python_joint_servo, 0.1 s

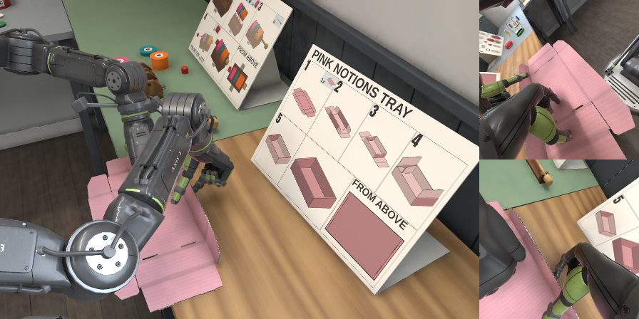R joints 59 10 -59 73 45 -87 26, 535 -23 816, -32 -14 -94, 86 37 -35, 48, tips 10 -24 117, 20 38 113, 5 40 64, -10 38 59, -21 38 55. L joints 57 35 -68 95 81 -70 -39, 441 81 801, 0 14 -99, 2 99 14, 39, tips 15 -8 124, 16 -81 125, 6 -44 74, -10 -40 66, -22 -39 60. Torso joints 385. Base. Camera 339 -647 1446, 32 70 -64, 91 -42 0
right.servo_j([1.028, 0.181, -1.024, 1.274, 0.791, -1.520, 0.456])
right.gripper.move(0.048)
right.move_thumb(0.010, -0.024, 0.117)
right.move_index(0.020, 0.038, 0.113)
right.move_middle(0.005, 0.040, 0.064)
right.move_ring(-0.010, 0.038, 0.059)
right.move_little(-0.021, 0.038, 0.055)
left.servo_j([0.995, 0.603, -1.195, 1.656, 1.421, -1.229, -0.685])
left.gripper.move(0.039)
left.move_thumb(0.015, -0.008, 0.124)
left.move_index(0.016, -0.081, 0.125)
left.move_middle(0.006, -0.044, 0.074)
left.move_ring(-0.010, -0.040, 0.066)
left.move_little(-0.022, -0.039, 0.060)
torso.move(0.385)
base.move(0.000, 0.000, 0.000)

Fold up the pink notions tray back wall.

right.servo_j([0.974, 0.240, -1.023, 1.442, 0.758, -1.532, 0.531])
right.gripper.move(0.045)
right.move_thumb(0.010, -0.025, 0.118)
right.move_index(0.020, 0.032, 0.110)
right.move_ring(-0.010, 0.038, 0.058)
left.servo_j([0.988, 0.596, -1.216, 1.643, 1.388, -1.228, -0.675])
left.gripper.move(0.046)
left.move_index(0.012, -0.094, 0.125)
left.move_ring(-0.010, -0.040, 0.067)
